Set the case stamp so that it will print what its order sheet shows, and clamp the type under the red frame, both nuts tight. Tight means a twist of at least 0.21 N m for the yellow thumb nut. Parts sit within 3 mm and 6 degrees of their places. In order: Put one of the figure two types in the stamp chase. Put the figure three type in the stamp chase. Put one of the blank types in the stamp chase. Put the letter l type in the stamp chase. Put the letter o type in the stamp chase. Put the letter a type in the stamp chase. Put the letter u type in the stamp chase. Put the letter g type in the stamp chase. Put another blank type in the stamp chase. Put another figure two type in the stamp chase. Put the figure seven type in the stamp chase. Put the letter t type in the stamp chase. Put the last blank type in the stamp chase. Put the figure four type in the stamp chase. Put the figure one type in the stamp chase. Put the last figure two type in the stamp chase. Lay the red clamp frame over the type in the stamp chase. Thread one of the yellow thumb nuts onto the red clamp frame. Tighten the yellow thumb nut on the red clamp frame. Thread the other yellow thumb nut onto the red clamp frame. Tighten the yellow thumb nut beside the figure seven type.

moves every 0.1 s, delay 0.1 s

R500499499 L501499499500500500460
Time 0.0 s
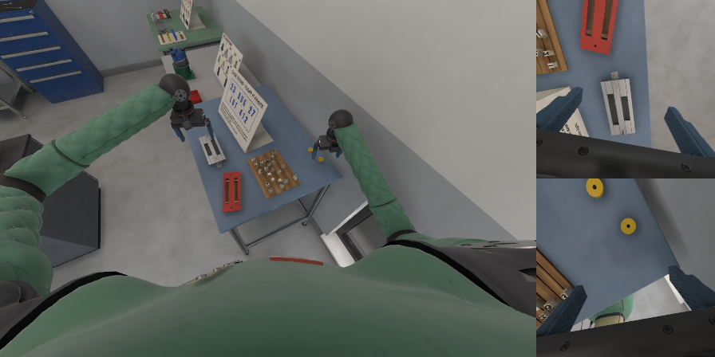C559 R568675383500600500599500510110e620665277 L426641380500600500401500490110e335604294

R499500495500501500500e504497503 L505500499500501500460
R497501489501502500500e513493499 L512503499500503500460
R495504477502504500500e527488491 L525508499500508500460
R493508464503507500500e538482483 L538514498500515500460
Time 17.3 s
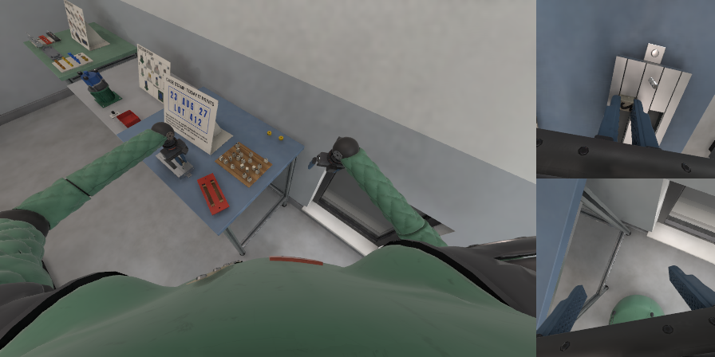C559 R562678369489596527599513493110e641658255 L386695390499600500435499424015e333619276

L501499499500500499507
hold
hold
L501498499
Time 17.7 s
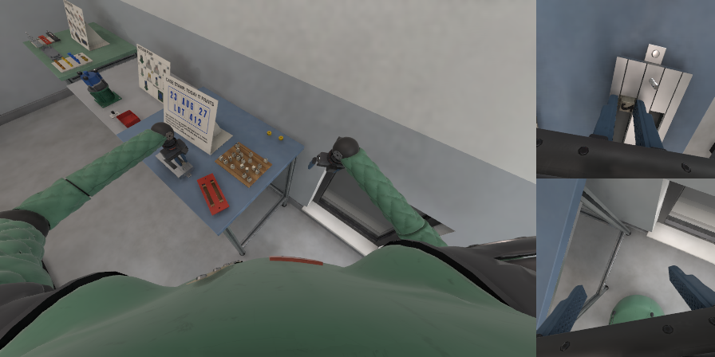C559 R562678369489596527599513493110e641658255 L386695390500600500435500424022e333619276

hold
L501494499
L501487499
L507480500501501500500
L518477500500503500500
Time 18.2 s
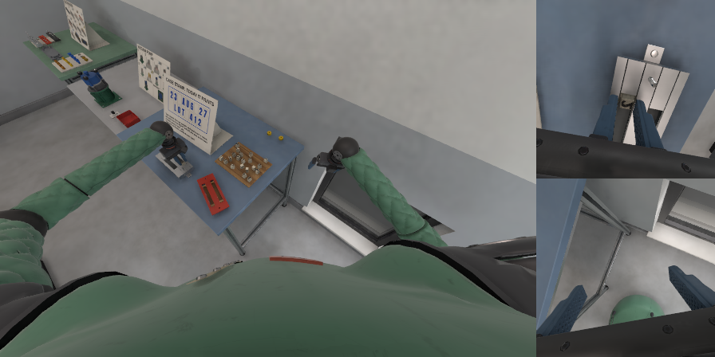C559 R562678368489596527599513493110e641658255 L386693390500600500435500424022e333619276

L533480501500509501500
L549485503500518500500e516504526
L561492503500525500500e522507531
L563496503500527500500e526509532
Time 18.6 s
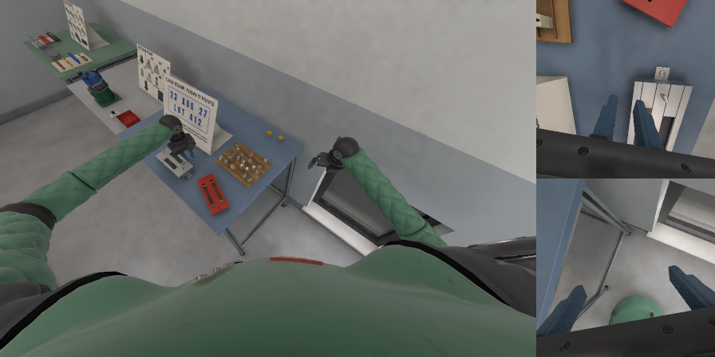C559 R562678369489596527599513493110e641658256 L401686391500600500423500437022e335619281

L565498502500527500500e529511533
L563498503500527500500e531510534
L563499502500527500500e533509534
L565498502500528500500e535508535
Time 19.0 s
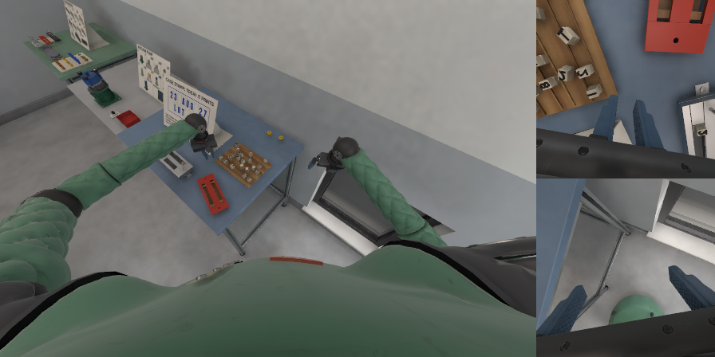C559 R562678368489596527599513492110e640658255 L427686392500600500404500471022e345622293

L564499502500528500500e537507535
L565499503500528500500e539506536
L564498503500527500500e541504535
L565498503500527500500e543503535
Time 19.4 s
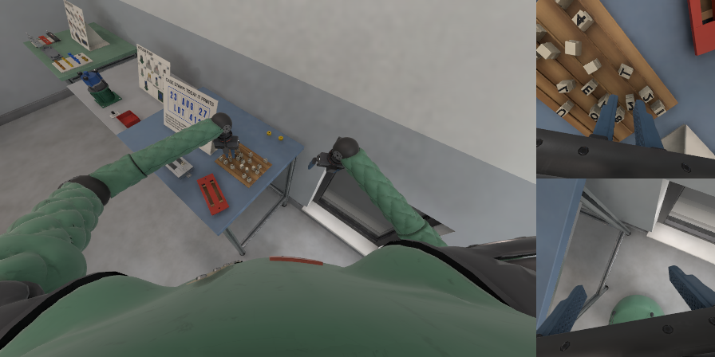C559 R562678368489596527599513493110e640658255 L454686394500600500401500511022e358625306

L562498503500527500500e543502533
L564499502500527499500e546501533
L559500502500525499500
L555502502500523499500
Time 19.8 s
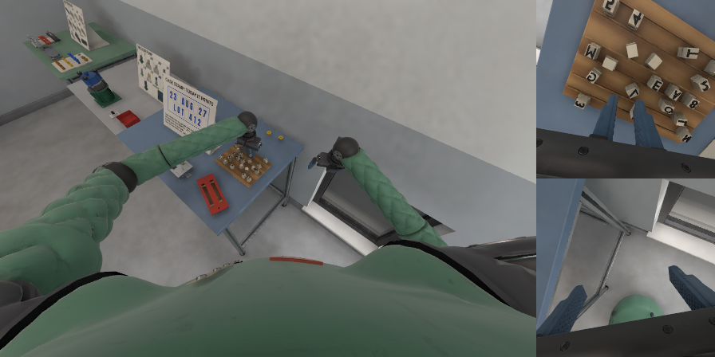C559 R562678368489596527599514492110e640658255 L480686395500600500412500548022e375625319

L541506501501516500500
L526508500501507500500
L512506500
L504503499
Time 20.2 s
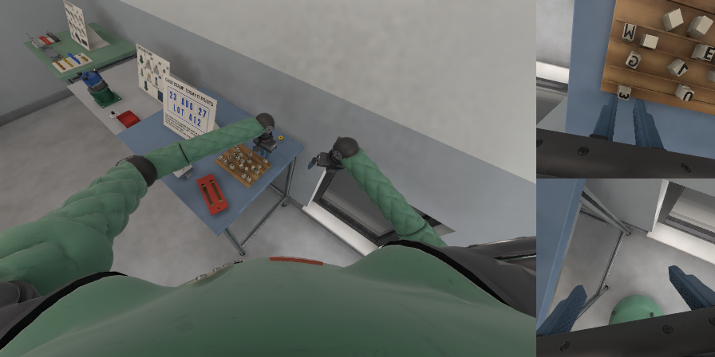C559 R561678368489596527599514493110e639658255 L495689396499600500423499563022e388626327

hold
L499498499500501500500
hold
hold
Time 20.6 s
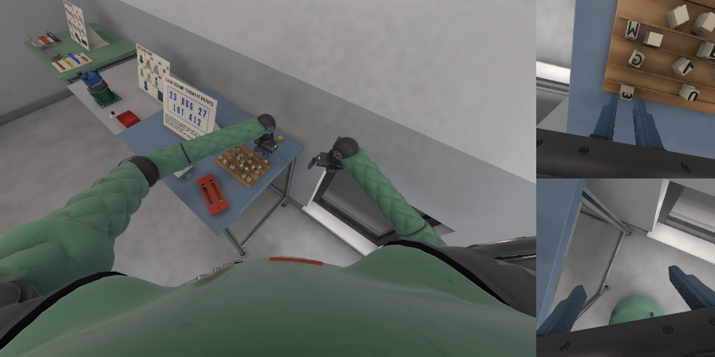C559 R562678368489596527599514493110e640658255 L496689396500600500423500564022e390627327

hold
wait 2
L498499498
L497499498
hold
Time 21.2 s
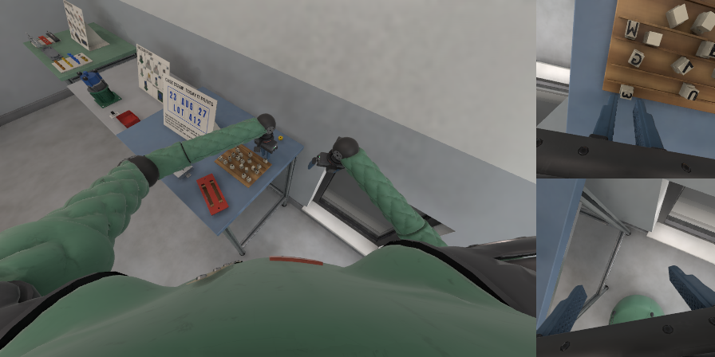C559 R562678368489596527599514493110e640658255 L496689396500600500423500564022e390626327

hold
hold
L500504499500499500500
L500510499
L500514499
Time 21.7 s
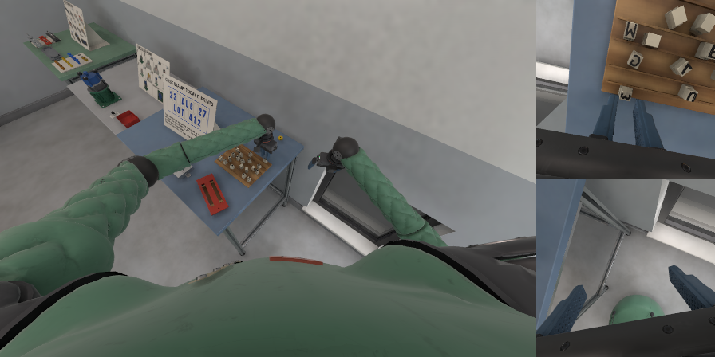C559 R562678368489596527599514493110e640658255 L495690396500600500423500564022e389627327

L499513499
L499509499
L499504498500500499488
hold
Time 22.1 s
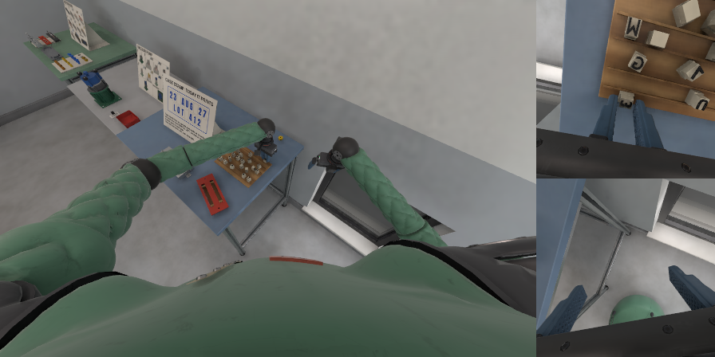C559 R562678368489596527599514493110e640658255 L495696396499600500423500563022e391629326

L499499499
hold
L499498499500500500494
L499490499
L498481499e499491506
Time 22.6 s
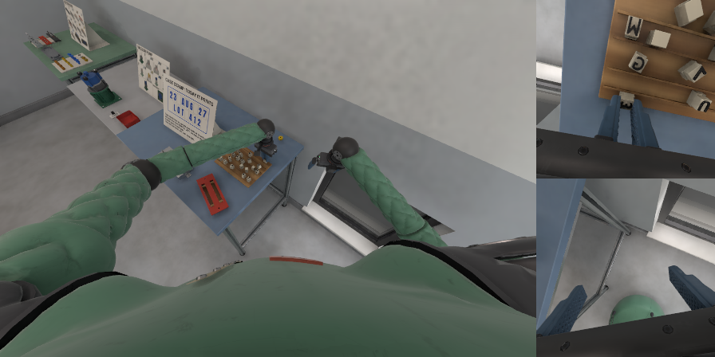C559 R562678368489596527599514493110e640658255 L495696396500600500423500563015e391629325

L491471499501499500500
L481469498500497500500
L463475497500489500500
L446483498500480500500
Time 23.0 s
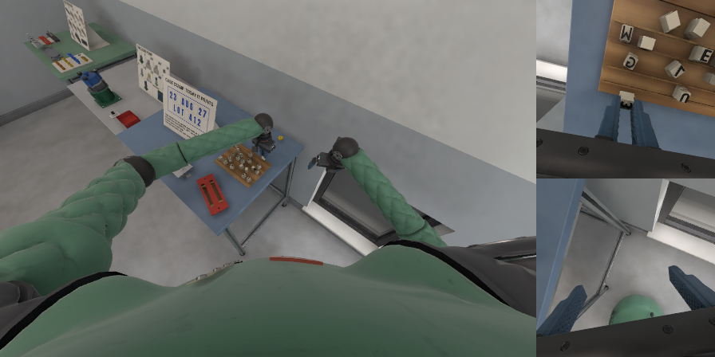C559 R561678368489596527599514493110e639658255 L492687396500600500421500562015e386625326

L433493497500474500500
L431497497499472500500e459498473
L430499497499471500500e460497472
L432498498500472500500e463497471
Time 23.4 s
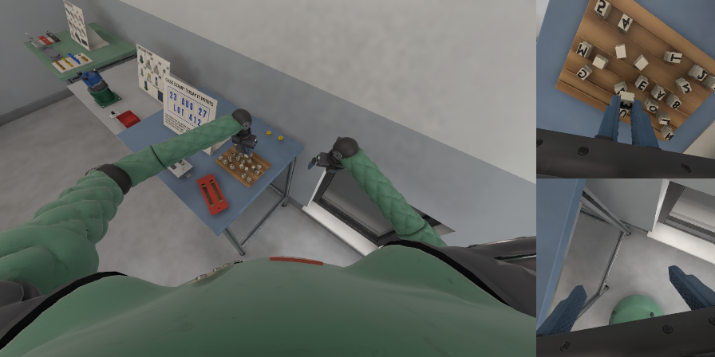C559 R562678368489596527599514493110e640658255 L467683395500600500405500532015e368624315

L430499497500471501500e464497469
L431499497500472500500e467495470
L430499497500471500500e468494470
L429499497500471500500
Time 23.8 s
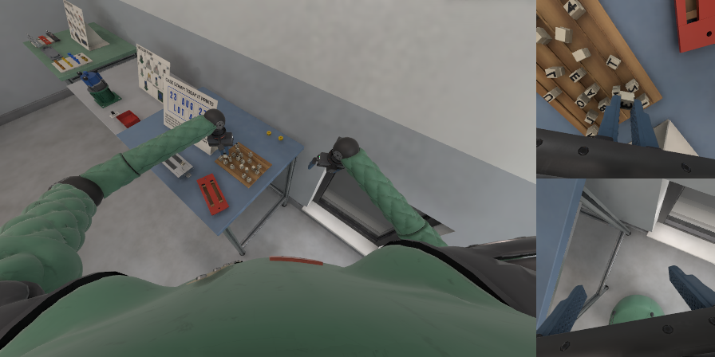C559 R562678368489596527599514493110e640658255 L440683394500600500400500493015e353623302

L429499497500471500500
L430499497500472500500
L431499496500472501500
L432500497500472501500e479490477
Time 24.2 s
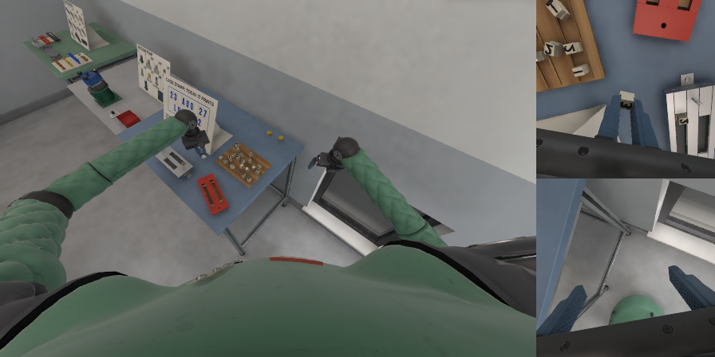C559 R562678368489596527599514493110e641658255 L412683394501600500411500453015e340620289

L439506497501476500500e484492481
L447511498501482500500e489495485
L464516498500489501500
L482516499
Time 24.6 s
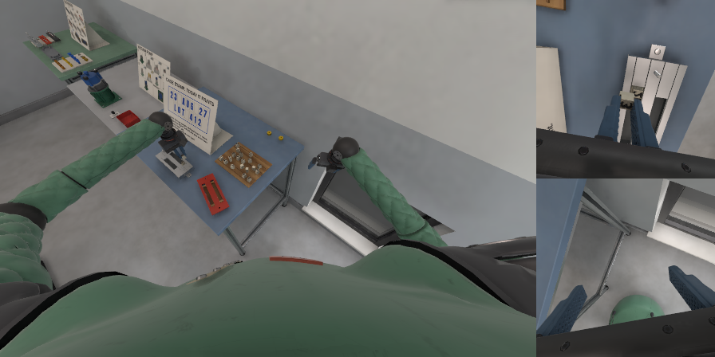C559 R562678369489596527599513493110e641658255 L386685393500600500432500426015e332616279

L496510500
L500502499
hold
hold
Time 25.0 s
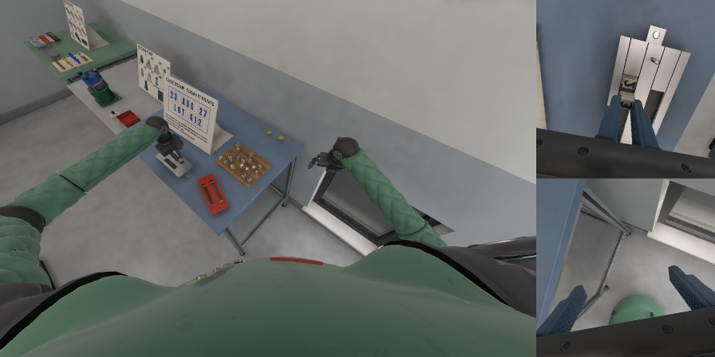C559 R562678368489596527599513493110e641658255 L381690393500600500435500424015e332616277

hold
hold
L502498500
hold
L502498500
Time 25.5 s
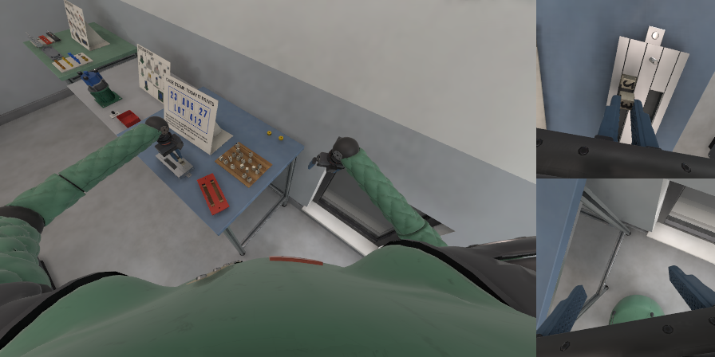C559 R562678369489596527599513493110e641658255 L381690393500600500435500424015e332616277

hold
hold
hold
L502501497
L503504496
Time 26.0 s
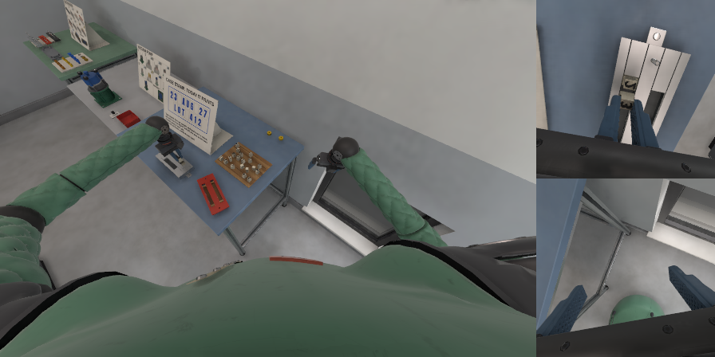C559 R562678368489596527599513493110e641658255 L382690393499600500435500424015e332617278

L503506497
L502506498
L502505499
L502505499
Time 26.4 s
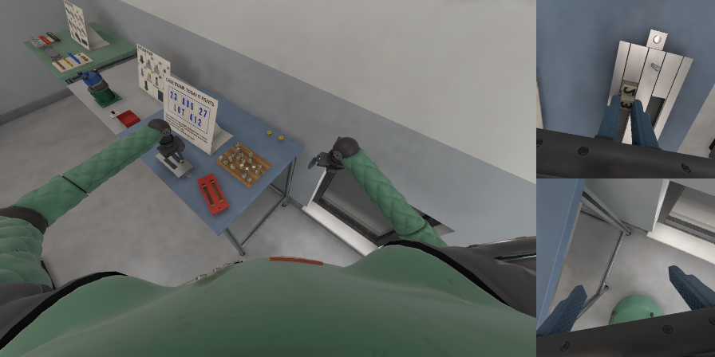C559 R562678368489596527599513493110e641658255 L382693392499600500435500424015e333618277

L502504499
L502503500
L501501500
hold
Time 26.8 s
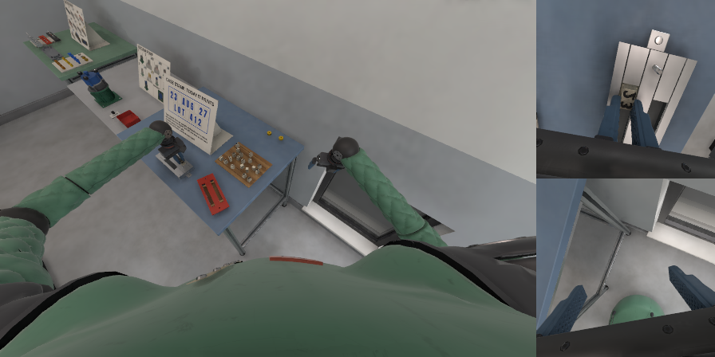C559 R562678369489596527599513493110e641658255 L382695392499600500435499424015e333619277

L501499500501500499500
hold
hold
L501499500500500500514
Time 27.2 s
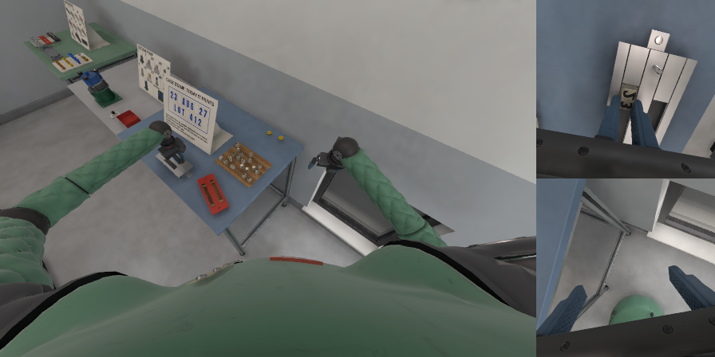C559 R562678369489596527599513493110e641658256 L382695392500600500435500424015e333619277

L501499500500500500507
hold
hold
L501497499
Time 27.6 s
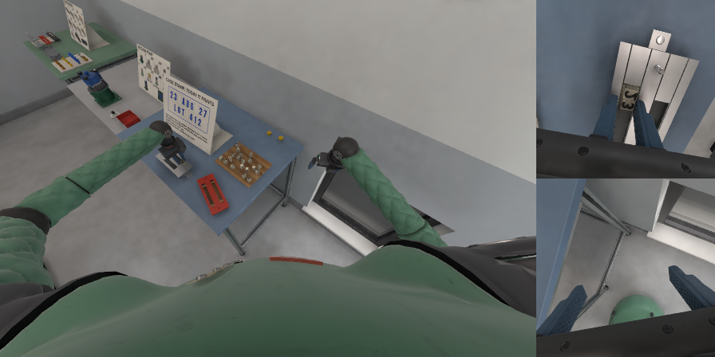C559 R562678369489596527599513493110e641658255 L382696392500600500435500424022e334619277

L501491498
L503483498
L512477498501503500500
L525477497500507500503
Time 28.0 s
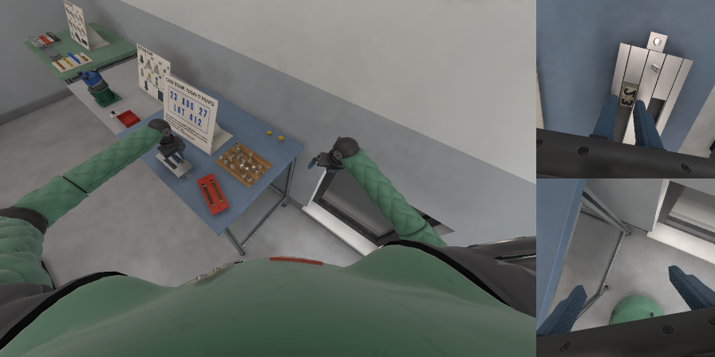C559 R562678368489596527599513493110e641658255 L383691392500600500435500424022e333618277

L541483496500516500500
L556489495500524500495e515505522
L563495494500529500500e519507526
L565497494500531500500e522508528
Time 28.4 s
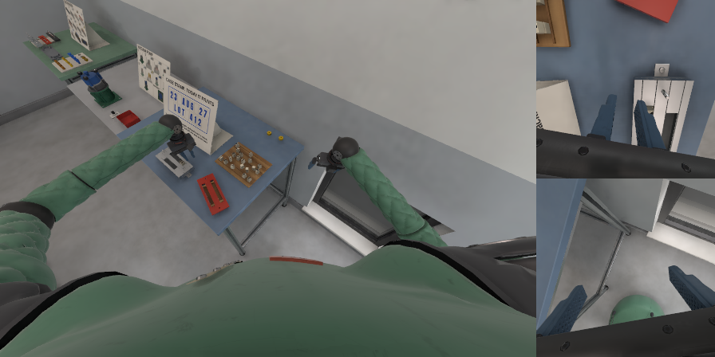C559 R562678369489596527599513493110e641658255 L401686391500600500418500443025e335618281

L564499493500531500500
L565498493500532500500
L565499492500532500500
L566498493500532500500
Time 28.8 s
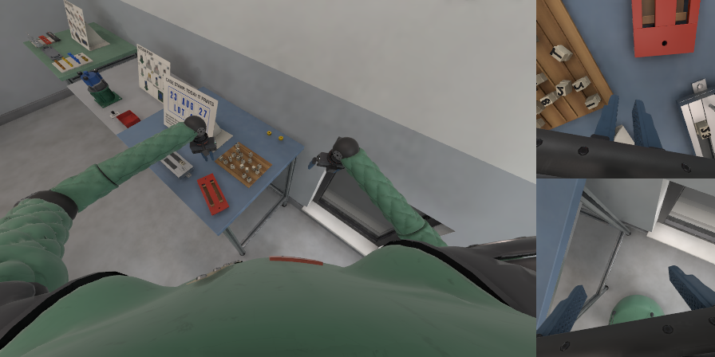C559 R562678368489596527599513493110e640658255 L428686388500600500401500485020e343621291

L564499493500531500500e532506533
L565499493500531500500e535504535
L563498494500531500500
L563499493500531500500
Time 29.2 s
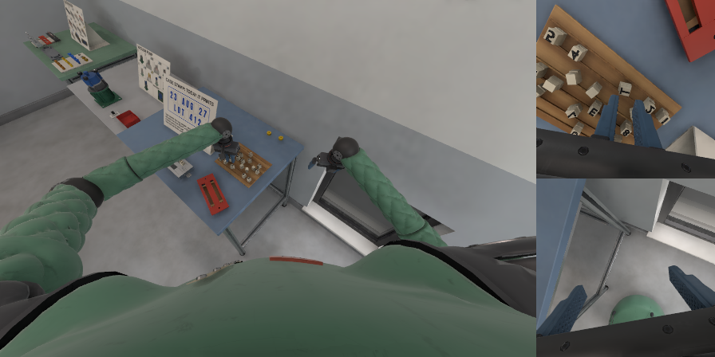C559 R562678368489596527599513492110e640658255 L454686386500600500405500530020e355624304

L558502493500528500500
L550504494500523500500
L535507496500514499500
L519508497500505499500
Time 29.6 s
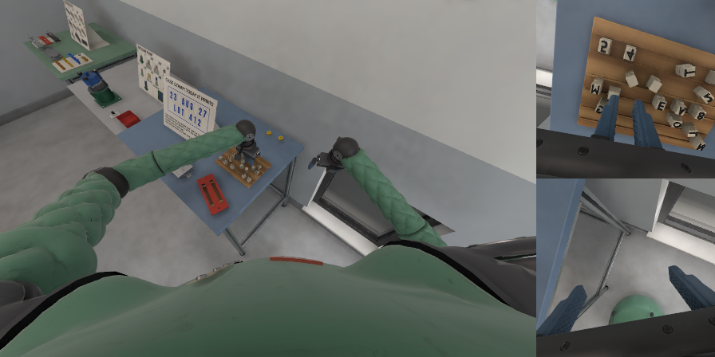C559 R562678368489596527599514492110e640658255 L477687384499600500422499563020e369626315

L508506497
hold
L499499499500500500500
hold
